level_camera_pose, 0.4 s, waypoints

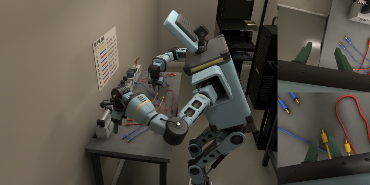R 109 862 1612, 11 95 29, 93 0 -36, 28. L -139 727 959, -16 99 4, 24 0 97, 60. Base. Camera 916, -2 48 88, 100 4 0
R527715653511595529593500464028 L465682490484599504524500597060 B500500500

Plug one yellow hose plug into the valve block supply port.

R528725653508597524595500469028
